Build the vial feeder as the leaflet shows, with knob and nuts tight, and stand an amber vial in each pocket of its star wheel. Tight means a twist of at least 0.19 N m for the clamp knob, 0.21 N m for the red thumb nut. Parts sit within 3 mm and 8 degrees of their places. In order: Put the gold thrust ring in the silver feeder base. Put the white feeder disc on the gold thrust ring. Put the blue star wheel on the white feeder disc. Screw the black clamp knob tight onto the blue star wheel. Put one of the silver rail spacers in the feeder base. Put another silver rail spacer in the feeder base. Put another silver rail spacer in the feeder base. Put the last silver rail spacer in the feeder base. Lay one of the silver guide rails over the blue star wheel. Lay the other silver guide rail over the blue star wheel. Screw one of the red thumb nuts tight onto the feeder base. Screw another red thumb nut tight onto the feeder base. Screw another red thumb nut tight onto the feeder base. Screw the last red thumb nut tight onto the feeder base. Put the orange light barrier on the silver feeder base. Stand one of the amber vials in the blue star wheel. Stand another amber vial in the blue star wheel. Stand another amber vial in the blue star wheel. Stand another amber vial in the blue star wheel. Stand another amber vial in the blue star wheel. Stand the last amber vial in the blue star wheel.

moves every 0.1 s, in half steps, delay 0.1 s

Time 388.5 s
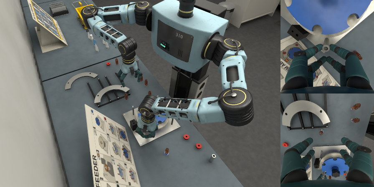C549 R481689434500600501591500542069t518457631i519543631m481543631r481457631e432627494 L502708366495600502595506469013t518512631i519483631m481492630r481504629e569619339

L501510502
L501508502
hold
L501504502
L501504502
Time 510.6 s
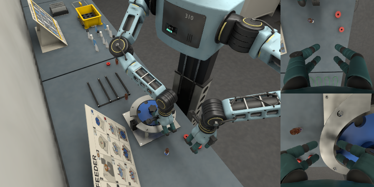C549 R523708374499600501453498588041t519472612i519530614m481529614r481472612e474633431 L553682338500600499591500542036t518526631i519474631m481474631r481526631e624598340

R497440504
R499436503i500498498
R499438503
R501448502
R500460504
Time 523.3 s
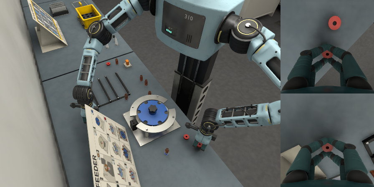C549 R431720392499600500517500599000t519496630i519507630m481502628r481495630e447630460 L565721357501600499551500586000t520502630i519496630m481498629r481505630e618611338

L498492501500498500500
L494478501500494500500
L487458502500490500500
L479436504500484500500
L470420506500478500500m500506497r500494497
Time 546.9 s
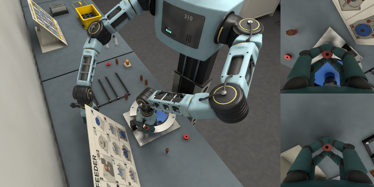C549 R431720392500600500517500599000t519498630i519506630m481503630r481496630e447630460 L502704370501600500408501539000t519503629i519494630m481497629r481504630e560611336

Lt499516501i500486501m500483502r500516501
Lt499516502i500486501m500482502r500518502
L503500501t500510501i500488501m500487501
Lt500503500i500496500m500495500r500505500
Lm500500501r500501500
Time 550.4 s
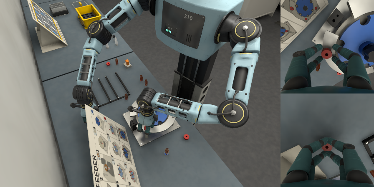C549 R431720392500600500517500599000t519498630i519506630m481503630r481496630e447630460 L502704371501600499531500595024t519520631i519480631m481480631r481520631e572634342

L501500502498358501500e511530521
L503498501498358501500e511532521
L503496501498376501500e510526520
L503498501500416500500
hold
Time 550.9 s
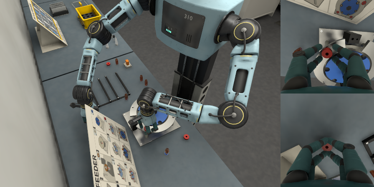C549 R431720392500600500517500599000t519498630i519506630m481503630r481496630e447630460 L502704370502600500443501582024t519520631i519480631m481480631r481520631e575640346

hold
hold
hold
hold
Lt500495500i500505500m500505500r500495500
hold
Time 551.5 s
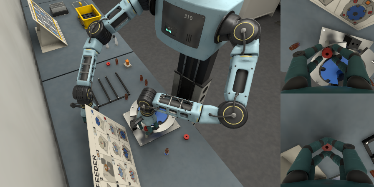C549 R431720392500600500517500599000t519498630i519506630m481503630r481496630e447630460 L502704370502600501434501575024t519520631i519480631m481480631r481520631e575641347

Lt500495500i500505500m500505500r500495500
Lt500495500i500505500m500505500r500495500
Lt500495500i500505500m500505500r500495500
Lt500495500i500505500m500505500r500495500
Lt500497500i500505500m500505500r500495500
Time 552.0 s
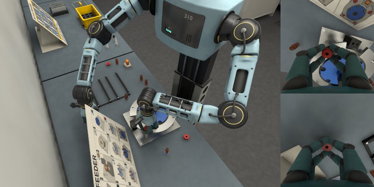C549 R431720392500600500517500599000t519498630i519506630m481503630r481496630e447630460 L502704370502600501434501575009t519512631i519487631m481487631r481513631e575641347

Lt500501500i500500499m500505500r500495500
Lm500505500r500495500
Li500500499m500505500r500495500
L503498501498518501500t500496498i500506498m500503498r500497498
L503498501498558501500t500494498i500508498m500505497r500496497
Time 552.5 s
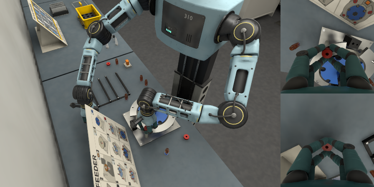C549 R431720392500600500517500599000t519498630i519506630m481503630r481496630e447630460 L502704370502600501434501575009t519513631i519487631m481493632r481507631e575641347

L500498500500596500500r500496497
L500498500500622500500i500508498r500495498
L500498500500632500500t500496498i500508497m500505497r500494497e486468478
L501500502500636500500t500496499i500508497m500506497r500493497e485468479
L500500500500636500500t500495498i500509496m500508496r500491496e485468479
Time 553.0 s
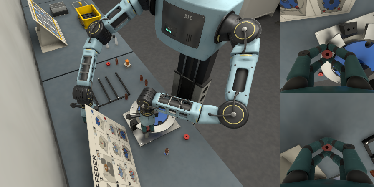C549 R431720392499600500517500599000t519498630i519506630m481503630r481496630e447630460 L502705371501600499495501600001t519509630i519491630m481494630r481507630e574638345

L501500502502636499500t500494498i500510496m500509496r500490496e487470482
L501498502502638499500i500511495m500510495r500489495e487470484
L501498502502638499500e487470487
L501498502500638500500t500494498i500511495m500511495e487472487
L501498502500636500500r500489495e487472488
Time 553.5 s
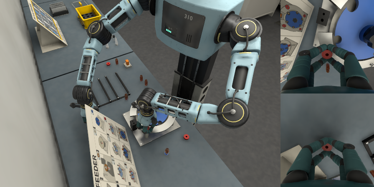C549 R431720392500600500517500599000t519498630i519506630m481503630r481496630e447630460 L502705371501600498571501571000t519507630i519493630m481494630r481506630e571632341

L502498504500636500500e487474488
L502498504500638500500e486474489
L502498504500638500500e486474489
L501498502500638500500m500511495r500488495e485474492
L502498504500636500500e484476495
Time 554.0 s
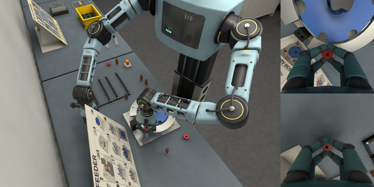C549 R431720392500600500517500599000t519498630i519506630m481503629r481496630e447630460 L502705371499600499597501476000t519506630i519493630m481495630r481506630e569627339

L502498504500636500500e484476495
L502498504500636500500i500511495e484476495
L502500504499638498500
L502500504499638498500m500511495
L502498504499638498500
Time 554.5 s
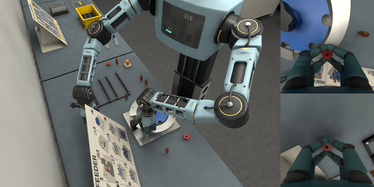C549 R431720392500600500517500599000t519498630i519506630m481503629r481496630e447630460 L502705370498600500539501408000t519506630i519494630m481495630r481506631e566622338

L504498503500638500500
L503500501500638500500t499494497
L504500503500638500500t499496498i500508496m500509496r500490495e485476496
L503500501500636500500i500507497m500508497r500491496e483474497
L503500501500636500500i500509496m500509496r500490495
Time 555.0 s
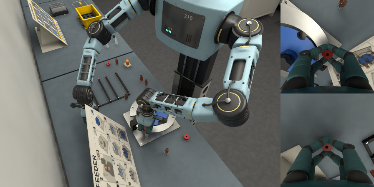C549 R431720392500600500517500599000t519498630i519506630m481503629r481496630e447630460 L502705370499600501449501414000t519506630i519494630m481495630r481507631e564618337

L501498502500636500500t499495498i500510496m500510495r500488495
L501500502500638500500t499494497i500511495m500511494r500487494
L501500502500638500500
L502500504500620500500
L502500504498580501500
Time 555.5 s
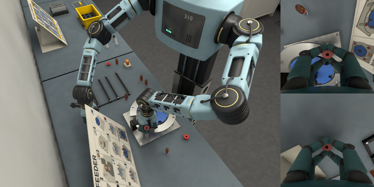C549 R431720392499600500517500599000t519498630i519506630m481503629r481495630e447630460 L502705370500600502402501480000t519506630i519494630m481495630r481506631e561614336

hold
hold
hold
hold
hold
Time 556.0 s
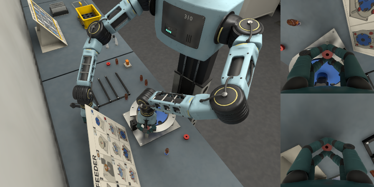C549 R431720392500600500517500599000t519498630i519506630m481503629r481495630e447630460 L502705370501600501401500515000t519506629i519494630m481495630r481506630e561612336

L501498502500500500500
hold
hold
hold
L501498502500500500500
hold
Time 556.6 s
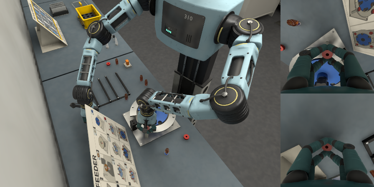C549 R431720392500600500517500599000t519498630i519506630m481502629r481495630e447630460 L502705370501600501401501515000t519506629i519494630m481495630r481506630e561612336

hold
hold
Lt500495498i500510495m500511495r500488494
Lt500499499i500505497m500505497r500494497
Lt500508501i500494500m500494500r500505500
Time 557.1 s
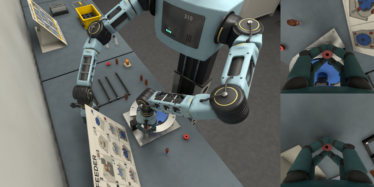C549 R431720392500600500517500599000t519498630i519506630m481502629r481495630e447630460 L502705370501600502401501515000t519506629i519494630m481495630r481506630e561612336

Lt499513502i500487501m500486501r500513501
Lt499514502i500486501m500486501r500514501
Li500487501m500487501r500512501
Lt500504500i500494500m500494500r500505500
L503500501i500499500m500498500
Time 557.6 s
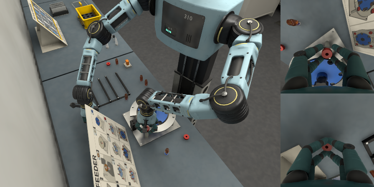C549 R431720393500600500517500599000t519498630i519506630m481503629r481495630e447630460 L502705370501600501401501515023t518520631i519481631m481482631r481519631e561612336

Lt500499500
L503500501
L503500501500492500500
L503500501500454500500
L504500503500412500500m500501500
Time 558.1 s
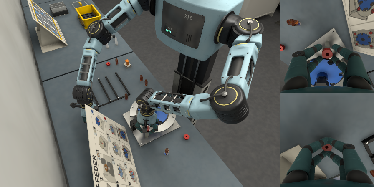C549 R431720392500600500517500599000t519498630i519506630m481502629r481495630e447630460 L502705370501600501401501515024t518520631i519480631m481479631r481520631e561612336

L504500503500376500500
L502500504500360500500
L501500502500356500500e508520503
L501500502500354500500
L503500501499354498500
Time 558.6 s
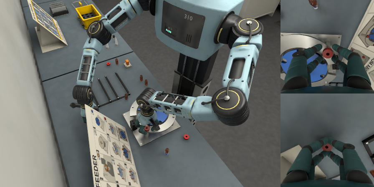C549 R431720392500600500517500599000t519498630i519506630m481502629r481495630e447630460 L502705370500600502417501444024t518520631i519480631m481480631r481520631e563616337

L503500501500352500500
L503500501500352500500
L502500499500352500500e512524505
L503500501500354500500m500499500e510522506
L502498499500354500500e510522506
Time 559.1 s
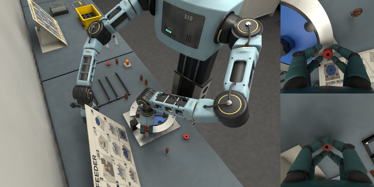C549 R431720392500600500517500599000t519498630i519506630m481502629r481495630e447630460 L503705370499600501493501400023t518520631i519480631m481480631r481520631e566621337

L503498501500354500500e513524507
L504498504500352500500e513526507
L505498511500352500500t502492498
L509498518503352501500t504489497
L508498525503350501500t506485496
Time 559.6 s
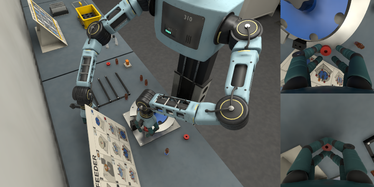C549 R431721392500600500517500599000t519498630i519506630m481503629r481495630e447630460 L502704368499600498585500447036t513530633i519478631m481479631r481520631e568625338

L508498534505348502500t507489497m500501500r500499500
L506498544505346502500t508489497i500508498m500506498r500493498e506534517
L497494517498508501500t509487496i500513496m500512496r500489496e496498500 B500500500
L493494517497554499500t509488497i500514496m500514496r500487496
Lr500489497
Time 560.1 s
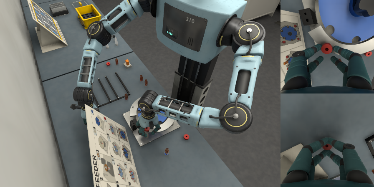C549 R432720390499600501517499599000t519498629i519505630m481503630r481495630e447630461 L503704367500600498596501529026t514522631i519479631m481482630r481517630e570630340

Li500511496m500507498
L504502482t500494499m500505499r500495499
Lt500498500i500505499m500498501r500502501
Lt499495499i500511496m500502499r500497499
Li500513496m500503499
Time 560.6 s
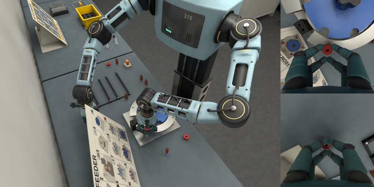C549 R431720393500600500517500599000t519498630i519506630m481503630r481495630e447630460 L502704368499600496600501497017t519517630i519483630m481493628r481506628e570628339

Lr500496498
Lm500504499
hold
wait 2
L504502485497512499500
L504500485497548499500
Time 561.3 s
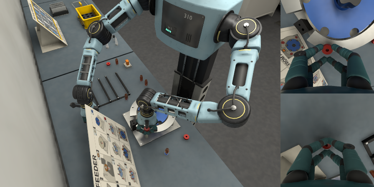C549 R431720393500600500517500599000t519498630i519506630m481503630r481495630e447630459 L502704368499600496600501498018t519517630i519483631m481493628r481506628e570628339

L504500485498588501500
L505502484498618501500
L508502485498632501500
L508502485498636501500
L508504489497638499500e495470489
